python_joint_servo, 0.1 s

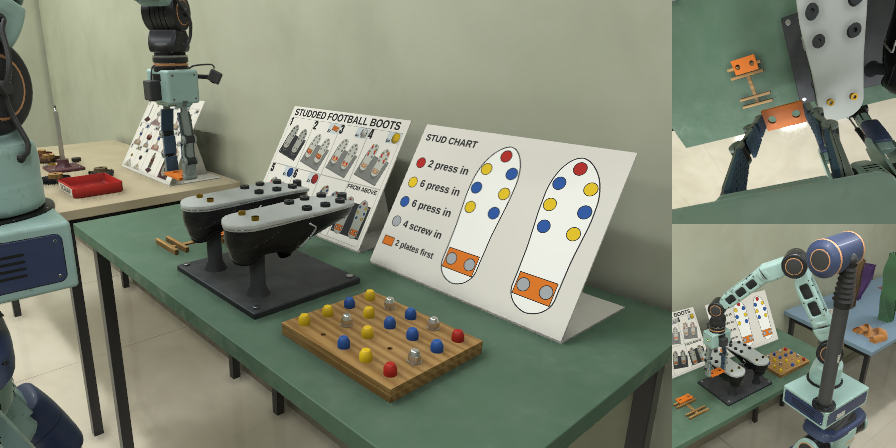R joints -38 23 0 110 0 46 35, 389 277 183, 1 1 -100, 4 -100 -1, 67. Torso joints 380. Base. Camera -37 -772 404, 58 76 -30, 79 -61 0
arm.servo_j([-0.657, 0.407, 0.000, 1.925, 0.001, 0.801, 0.616])
arm.gripper.move(0.067)
torso.move(0.380)
base.move(0.000, 0.000, 0.000)

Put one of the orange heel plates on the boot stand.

arm.servo_j([-0.582, 0.328, -0.015, 2.014, 0.004, 0.799, 0.526])
arm.gripper.move(0.057)
